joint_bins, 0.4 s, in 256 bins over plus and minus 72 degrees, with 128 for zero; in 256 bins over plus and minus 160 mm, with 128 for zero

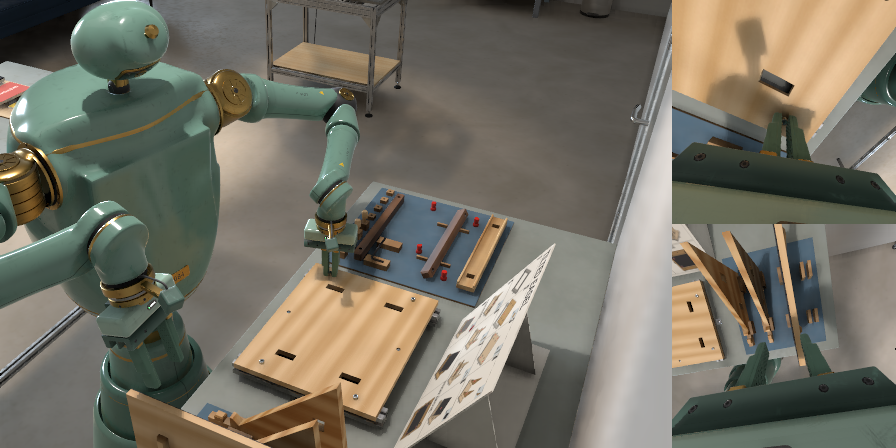R joints 95 59 -71 112 127 -119 77, 471 -279 315, 26 5 -97, 27 -96 2, 45. L joints 41 72 -66 131 88 -96 25, 301 305 49, 1 1 -100, -89 -46 -1, 8. Torso joints 391. Base. Camera 1084 -680 1037, -51 65 -56, 78 63 2

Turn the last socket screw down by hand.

128 128 128 128 128 128 128 104 128 129 128 128 127 130 67 14 128 128 128 128
